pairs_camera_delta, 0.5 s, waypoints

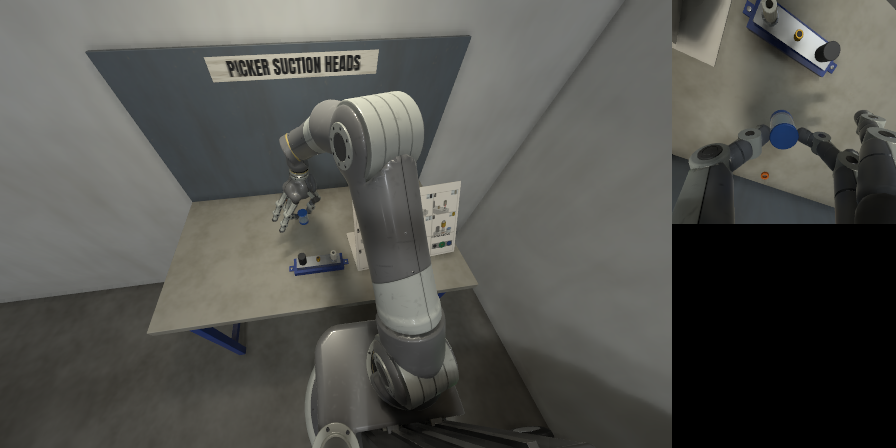R -129 -45 856, -6 64 77, -81 41 -41, 32, tips 0 -29 176, 30 100 175, 0 26 178, -30 98 175. Base. Head -7 52. Camera 818, 0 -62 -78

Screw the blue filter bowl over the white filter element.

position x=+89 y=+66 z=-64 rotation rx=-1.8 ry=-19.5 rz=-26.0 grip=-14 thumb thumb_x=+0 thumb_y=+10 thumb_z=-3 index index_x=+0 index_y=+0 index_z=+0 middle middle_x=+0 middle_y=-14 middle_z=-4 ring ring_x=+0 ring_y=+0 ring_z=+0 | base forward=+0 left=+0 turn_left=+0.0
